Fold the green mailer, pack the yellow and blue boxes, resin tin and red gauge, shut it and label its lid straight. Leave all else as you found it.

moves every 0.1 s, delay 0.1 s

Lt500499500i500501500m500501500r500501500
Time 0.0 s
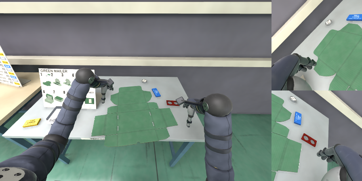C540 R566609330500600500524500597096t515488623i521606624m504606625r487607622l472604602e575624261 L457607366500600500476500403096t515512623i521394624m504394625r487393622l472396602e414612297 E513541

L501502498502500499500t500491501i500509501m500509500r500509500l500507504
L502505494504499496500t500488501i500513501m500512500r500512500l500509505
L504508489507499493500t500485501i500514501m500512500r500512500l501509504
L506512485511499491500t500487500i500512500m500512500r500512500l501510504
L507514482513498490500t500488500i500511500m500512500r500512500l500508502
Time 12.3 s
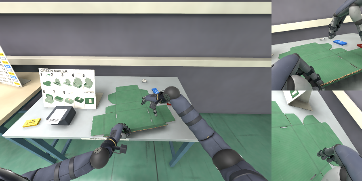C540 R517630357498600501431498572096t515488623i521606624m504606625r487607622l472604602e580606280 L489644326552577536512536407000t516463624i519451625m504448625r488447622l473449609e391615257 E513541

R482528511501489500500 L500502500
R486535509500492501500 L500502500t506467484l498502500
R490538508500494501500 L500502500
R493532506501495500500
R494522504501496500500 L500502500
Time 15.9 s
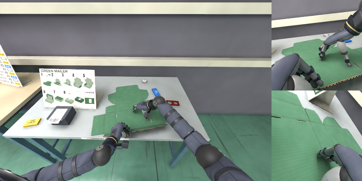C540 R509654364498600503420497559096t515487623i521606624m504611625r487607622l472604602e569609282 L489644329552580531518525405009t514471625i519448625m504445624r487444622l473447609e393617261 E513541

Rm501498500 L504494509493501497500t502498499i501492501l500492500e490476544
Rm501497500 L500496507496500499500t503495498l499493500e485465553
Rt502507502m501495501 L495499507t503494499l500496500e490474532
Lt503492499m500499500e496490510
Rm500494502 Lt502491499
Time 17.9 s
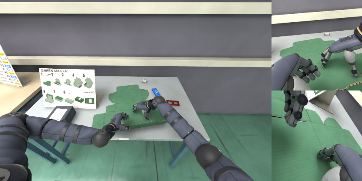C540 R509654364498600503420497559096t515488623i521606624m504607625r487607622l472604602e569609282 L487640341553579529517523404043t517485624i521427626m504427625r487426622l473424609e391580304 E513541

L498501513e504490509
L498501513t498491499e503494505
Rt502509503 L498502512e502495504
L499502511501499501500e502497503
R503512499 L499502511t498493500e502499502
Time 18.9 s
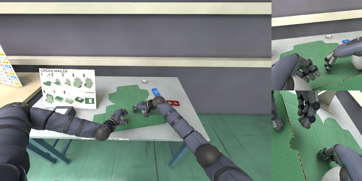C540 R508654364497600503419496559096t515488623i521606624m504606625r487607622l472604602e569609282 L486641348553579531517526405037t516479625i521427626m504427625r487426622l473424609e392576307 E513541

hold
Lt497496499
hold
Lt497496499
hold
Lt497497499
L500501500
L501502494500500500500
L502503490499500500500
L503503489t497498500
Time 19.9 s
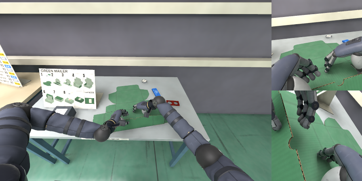C540 R508654364497600503419496559096t515488623i521606624m504606625r487607622l472604602e569609282 L486641346553579531518526405037t515479624i521427626m504427625r487426622l473424609e392577307 E513541

L503503489499500500500t498499500
L503503489499500500500
Rm500491501 L504503488499500500500t499500500
L504503489499500500500
L503502493499500500500t501500500
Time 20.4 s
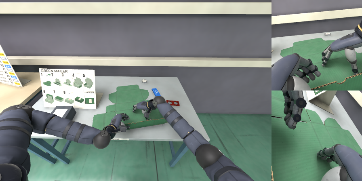C540 R508654364497600503419496559096t515488623i521606624m504606625r487607622l472604602e569609282 L488642338553580530518524405037t513479624i521427626m504427625r487426622l473424609e393580307 E513541

Lt501500500
L501501500
Lt502500500
Rm500492502
L500501502t502500500
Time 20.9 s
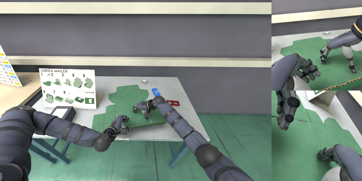C540 R508654364497600503419496559096t515488623i521606624m504606625r487607622l472604602e569609282 L488642337553580529518523404039t514480624i521427626m504427625r487426622l473424609e394580306 E513541

Rt501509502
L500502504
Rt501508502 Lt501499500
hold
hold
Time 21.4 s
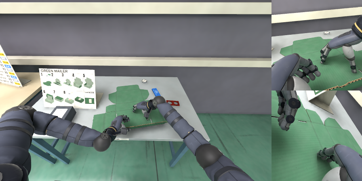C540 R508654364497600503419496559096t515487623i521606624m504606625r487607622l472604602e569609282 L488643337553580529518523404040t515482624i521427626m504427625r487426622l473424609e394580307 E513541

Rm500493501 Lt501508500i500491500m500491500r500491500l500492500
Lt501519500i500483500m500483500r500486500l500486500
Rt502509503 Lt501525499i500476500m500477500r500481501l500482497
Lt500522498i500476498m500476499r500476500l500483494
Lt499514498m500484499r500482499
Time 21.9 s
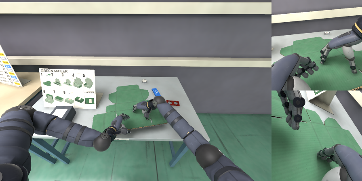C540 R508654364497600503419496559096t515487623i521606624m504606625r487607622l472604602e569609282 L488643337553580529518523404090t516506624i521401626m504402626r487404623l473404606e394580306 E513541

Lt499506499r500489498l500494497
Rm499493502
Lr500499500
hold
Rt501509502m499494501
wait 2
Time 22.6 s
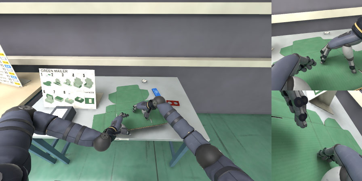C540 R508654364497600503419496559096t515488623i521606624m504606625r487607622l472604602e569609282 L488643337553580529518523404096t515513623i521394624m504394625r487393622l473398603e394580307 E513541

Rm500494501
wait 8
Rt502510503
hold
Rt502511503
hold
Rm500494502
Rt501510502
Rt501509502
hold
Rt501508502
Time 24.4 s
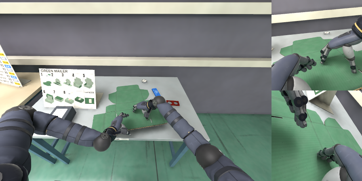C540 R509654364497600503419496559096t515488623i521606624m504606626r487607622l472604602e569609282 L488643337553580529518523404096t515513623i521394624m504394625r487393622l473398603e394580307 E513541

Rt501507501
Rt501506501
Rt501505501m499494501
hold
hold
R502512499
hold
hold
hold
Rm500494501
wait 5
R502512499499500500500
hold
hold
Rt500504500
hold
hold
Rt500506502
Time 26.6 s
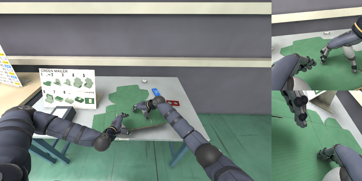C540 R509654364498600502419497559096t515487622i521606624m504606625r487607622l472604602e569609282 L488643337553580529518523404096t515513623i521394624m504394625r487393622l473398603e394580307 E513541

Rt500506502
hold
hold
Rt500506501
Rt500505501
Rt500505501
hold
Rt500505501
Rm500495502
hold
hold
Rt500505501
R502512499
hold
hold
hold
hold
Rm500495501
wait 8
Rm500495501
hold
hold
hold
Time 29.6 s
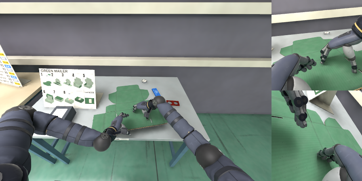C540 R509654364498600502419497559096t515487622i521606624m504606625r487607622l472604602e569609282 L488643337553580529518523404096t515513623i521394624m504394625r487393622l473398603e394580306 E513541

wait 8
Rm501494501
hold
hold
Rt499505501
Lt500489502i500510502m500506501r500505500l500520506
L500499499502500500500t500482502i500517502m500513501r500512500l500526506
Rm500494501 L499497498503500500500t500484501i500515501m500512500r500512500
L499496504t500489500i500510500m500511500r500511500l500507500
L498496511t500489500i500509500m500511500r500512500l500502500
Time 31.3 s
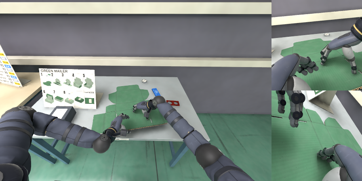C540 R509654364498600502419497559096t515487622i521606624m504606625r487607622l472604602e569609282 L488641337553579531518526405070t515495624i521412626m504408625r487407622l473424609e393581306 E513541

L498496515t500501500i500510500m500512500r500512500
L497497515t500502500i500510500m500512500r500512500
L498498516t499500500i500502500m500504500r500506500l500496500e499492503
Rm500494502 L498500516t500488500i500500499m500498500
L498502515t500475498i500505499m500499499
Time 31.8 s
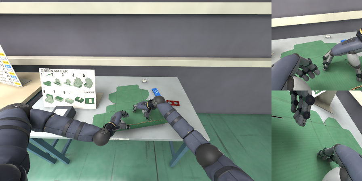C540 R509654364498600502419497559096t515487622i521606624m504606625r487607622l472604602e569609282 L487639344553579531518526405059t515495625i521422626m504420626r487421622l473421609e392577307 E513541

L497503514t502466495i500512498m501504498
L497503513t502470494i500511498
L497504512t502473492i500514497m500512498r500504500l500503500
L498503509t500486497i500508499m500510500r500511500l500510500
L499502506t496516504i500492503m500501502r500504500l500504500
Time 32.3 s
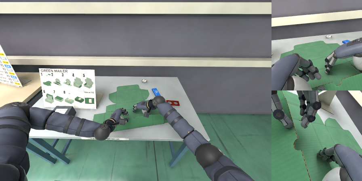C540 R509654364498600502419497559096t515488622i521606624m503606625r487607622l472604602e569609282 L486640349553579531517525405014t519464621i521439622m504431623r487426622l473424609e392576307 E513541

Rm501495501 L499502505501500501500t495521504i500488503m500496502
Rt500504501 Lt495522503
Rm502496501 Lt496513501
Lt497506500
Lt498500500
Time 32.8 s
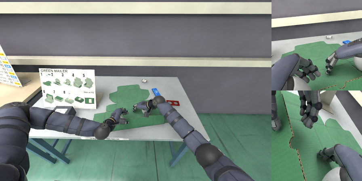C540 R509653364498600503420497559096t515488622i521606624m503606625r487607622l472604602e569609282 L485640349552579532517526405048t514490625i521427625m504427625r487426622l473425609e392576307 E513541

Lt498496500
Rt501504501 Lt498493500
Rt501505501 Lt498491499
Rm502497501 Lt499490499
R502508499t501504501 Lt499489499
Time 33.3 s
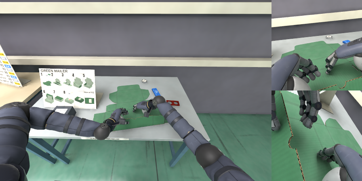C540 R509653364498600502420497559096t515489622i521606624m504606625r487607622l472604602e569609282 L485641349552579531517526405045t514487625i521427625m504427625r487426622l473425609e392576307 E513541

R502499500 L500501503t499489499
R502486501499500500500t500504501 Lt499488499
R504470503t500501500 L500500503t500491499
R506460503499501499500t500497500m499502499 L500501502501500500500
R509460502t500496500m499503499 L500502504t501497499
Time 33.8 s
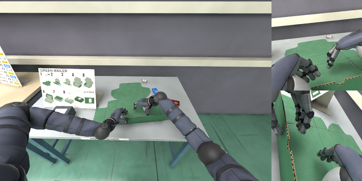C540 R511640364499600501420499560096t515490623i521606624m505604626r487607622l472604602e571605284 L485641350552579532517527405034t514476624i521427625m504427625r487426622l473425609e392576306 E513541

R515467500499502499500t500497500m499503499 L499503506502500500500
R525479497498502499500t500499500 L499504507t501499500
R534489495499502499500 L499505506502500501500t501500500
R539496493500502500500 L499506506503500501500t500501500
R541500491500502500500 L499507506t500501500
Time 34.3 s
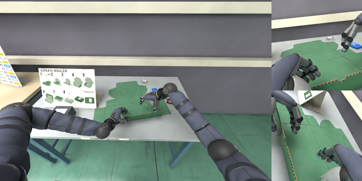C540 R527632362500600500422500563096t515488623i521606624m504606625r487607622l472604602e582603282 L485644353552578535517531406035t516477624i521427625m504427625r487426622l473425609e393577307 E513541

R542502491499502500500 L499507505502500500500t499501500
R542502491499502500500 L499506505503500500500t499501500
R541501492500502500500 L499505504
R541501492500502500500 L500504503t499500501
R542501492499502500500 L500504502501500501500t499500501
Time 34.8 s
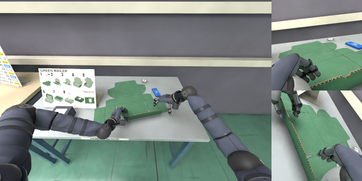C540 R548632357500600500425500566096t515488623i521606624m504606625r487607622l472604602e596604273 L484646356552577537517533407037t515480624i521427625m504427625r487426622l473425609e394579307 E513541

R543501491499502500500
R542501491500502500500
R541501491500502500500
R541500491500502499500 L500500500t500499499
R542500491499502499500
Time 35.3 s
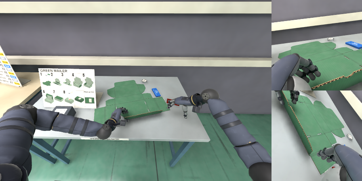C540 R573633352500600500427501569096t515488623i521606624m504606625r487607622l472604602e607603263 L484647356551577538516534408038t515480625i521427625m504427625r487426622l473425609e394580307 E513541

R542501491499502500500 Lt500498499
R542501491500502500500
R542501491500502500500
R542500491500502500500
R542500492500502500500
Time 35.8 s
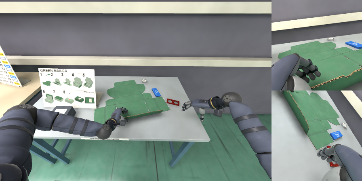C540 R594633347500600499430500571096t515488623i521606624m504606625r487607622l472604602e615600256 L484647356551577538516534408037t515479624i521427625m504427625r487426622l473425609e394580307 E513541

R542501492500502500500
R542501492500502500500
R542501492500502499500
R542500492500502499500 Lt500499500
R538500492500502500500
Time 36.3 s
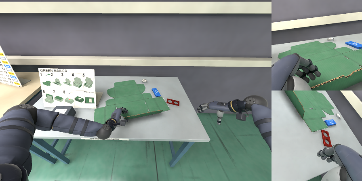C540 R617633343500600499433501574096t515488623i521606624m504606625r487607622l472604602e620596251 L484647356551577538516534408037t515479624i521427625m504427625r487426622l473425609e394580307 E513541

R529500493
R519501495
R508500498500501499500
hold
hold
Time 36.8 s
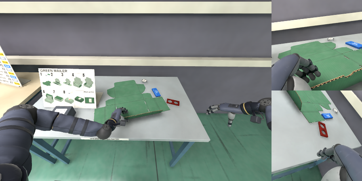C540 R626633341500600500434500575096t515488623i521606624m504606625r487607622l472604602e621594251 L484647356551577538516534408037t515480624i521427625m504427625r487426622l473425609e394580307 E513541

hold
Lt500498501
hold
R500500500 L499499499
L499499498t500499500
hold
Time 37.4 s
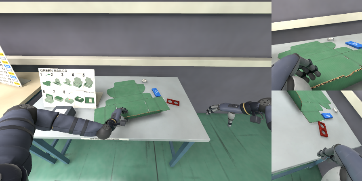C540 R626633341500600500434501575096t515488623i521606624m504606625r487607622l472604602e621594251 L484647356551577538517534408036t515479625i521427625m504427625r487426622l473425609e394580307 E513541

Lt500500499
hold
hold
L502498495502498500500e504501502
L504496490504496500500e506505503
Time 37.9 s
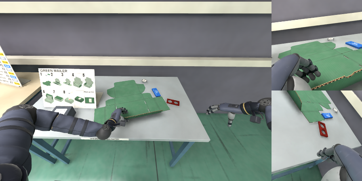C540 R626634341500600500434501575096t515488623i521606624m504606625r487607622l472604602e621594251 L484647355551577539518535408037t515479624i521427625m504427625r487426622l473425609e395580307 E513541

L505496486504495500500e507509502
L504497486504495501500e507510501
L503497491503497500500t500501500e506507501
L501499497
hold
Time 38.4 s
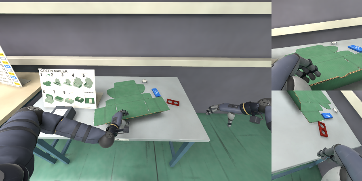C540 R626634341500600500434501575096t515488623i521606624m504606625r487607622l472604602e621594251 L486645350548574547523541412037t515479624i521427625m504427625r487426622l473425609e398584308 E513541

hold
Lt500498500i500503500m500502500r500503500l500502500
Lt500495500i500505500m500505500r500506500l500505500
Li500505500
Lt500496500i500505500m500505500r500506500l500505500
Lt500496500i500505500m500505500r500506500l500505500
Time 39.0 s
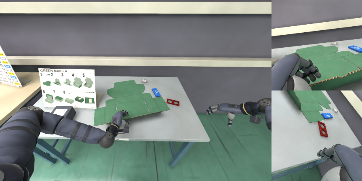C540 R626634341500600500434501575096t515488623i521606624m504606625r487607622l472604602e621594251 L486645350548574547523541412027t515475624i521433625m504432625r487433622l473430609e398584308 E513541

Lt500496500i500505500m500505500r500506500l500505500
Lt500496500i500505500m500505500r500506500l500505500
Lt500496500i500505500m500505500r500506500l500505500
Lt500496500i500506500m500505500r500506500l500505500
Lt500496500i500506500m500505500r500506500l500505500
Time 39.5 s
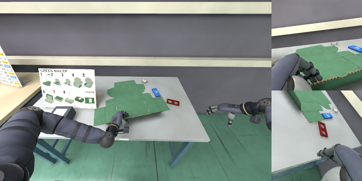C540 R626634341500600500434501575096t515488623i521606624m504606625r487607622l472604602e621594251 L486645350548574547523541412014t515470624i521440626m504440625r487442622l473438609e398584308 E513541

Lt500495500i500506500m500505500r500506500l500505500
Lt500495500i500506500m500505500l500505500
Lt500495500m500505500l500505500
Lt500497499i500503499m500501500r500504499l500507500
Lt501488495i500506496m500502498r501503499
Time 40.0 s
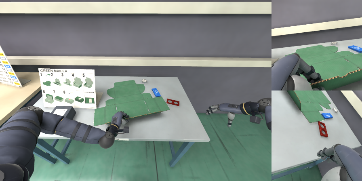C540 R626634341500600500434501575096t515488623i521606624m504606625r487607622l472604602e621594251 L486645350548574547523541412001t515464625i521448626m504447626r487448622l473446609e398584308 E513541

Lt502479491i499510495m500503497r501504498
Lt503475489i499511495m500504497r501505498
Lm500504498l500502499
L500500499500500500500t502477491i499512495
Ll501502499
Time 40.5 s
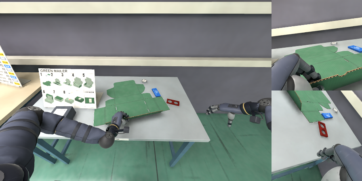C540 R626634341500600500434501575096t515488623i521606624m504606625r487607622l472604602e621594251 L486645350548574547523541412000t515462623i521450625m504448624r487449622l472449609e398584308 E513541

hold
hold
L500500497
L500500492500500500500
L501501486500501500500
L502501482
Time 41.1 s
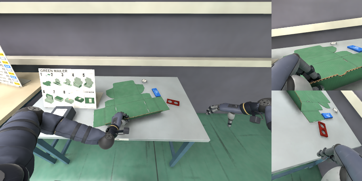C540 R626634341500600500434501575096t515488623i521606624m504606625r487607622l472604602e621594251 L486645347548574547522541412000t515462624i520449625m504448624r487449622l473450609e397584307 E513541

L502500480500501500500
L502499479
L502500480500501499500
L502500480500502499500
L501500480t502478490i499513494l499500500e501503499
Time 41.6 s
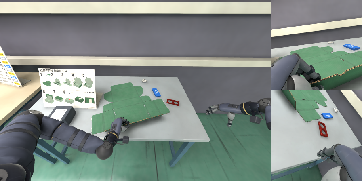C540 R626634341500600500434501575096t515488623i521606624m504606625r487607622l472604602e621594251 L487645335549574545520541411000t515462624i520449625m504448624r487450622l473451609e397588305 E513541

L501500480500502500500
L502499479
L502499480499501500500
L502499483
L502500488500501500500
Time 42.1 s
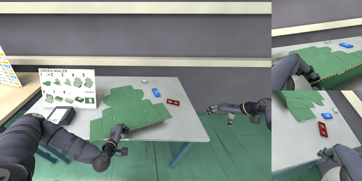C540 R626634341500600500434501575096t515488623i521606624m504606625r487607622l472604602e621594251 L488645326550575544518541410000t515461624i519449625m504449624r487450622l472451609e397591304 E513541

L501501492
hold
Lt502479491i501514494
hold
hold
L500497501500501499500
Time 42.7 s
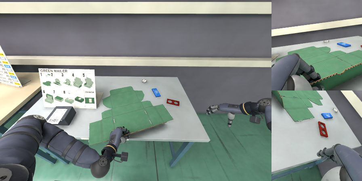C540 R626634341500600500434501575096t515488623i521606624m504606625r487607622l472604602e621594251 L488645323551575544517541410000t516461624i520448625m504449624r487450622l472451609e398591303 E513541

L500495502499502498500
L500492503498503498500
L500489504498503498500
L500487504498504497500
L501487503498504497500
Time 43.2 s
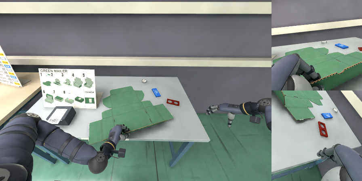C540 R626634341500600500434501575096t515488623i521606624m504606625r487607622l472604602e621594251 L489640324555574539514538408000t516461624i520448625m504449623r488452621l472451609e393586303 E513541

L500488503498504497500
L500488504498504496500
L500490503498503497500
L500492502499503498500t500479491i499515493r500501500
L500495501
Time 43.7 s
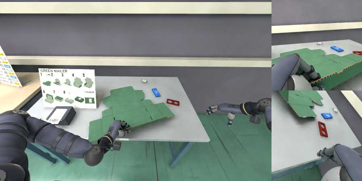C540 R626634341500600500434501575096t515488623i521606624m504606625r487607622l472604602e621594251 L489634326561572533510534406000t516461624i518448625m504450623r488452621l472451609e389580301 E513541

hold
Li502516493
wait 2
L499500498 B501500500
L499500496e501499502 B503500500
L499500494 B506500500
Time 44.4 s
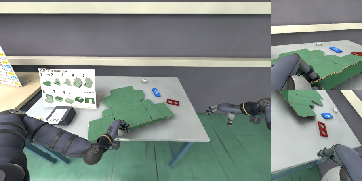C540 R626633341500600500434501575096t515488623i521606624m504606625r487607622l472604602e621594251 L489634325562572533509534407000t515461624i518448625m504450623r488452621l472451609e388579301 E513541

L499500493 B509500500
L497501490 B511500500
L497500488 B512500500
L497499487 B513500500
L497500486 B515500500
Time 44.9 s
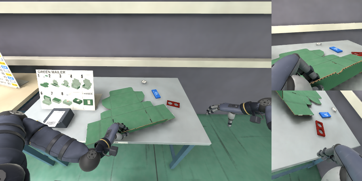C540 R626633341500600500434501575096t515488623i521606624m504606625r487607622l472604602e621594251 L487634319562572533510534407000t515461624i518448625m504449623r488452621l472451609e387581300 E513541

L497500485t500480491i501517492 B515500499
L497501486 B515500499
L497500486i500516493 B514500500
L497499487t498478491i496511495m500502500r499500500 B513500500
L497500489i495507497m500501500r500502499 B511500500
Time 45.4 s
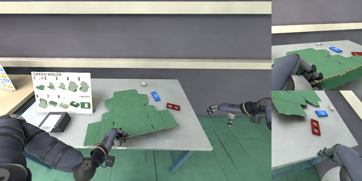C540 R626634341500600500434501575096t515488623i521606624m504606625r487607622l472604602e621594250 L485634312562572532510534406000t516463624i525451625m504449624r487450622l472450609e386583297 E513541

L498500491 B509500500
L498500493t500479491i498512495m501503498r502505498l502501500 B507500500
B505500500
L499500498
L500500499 B500500501
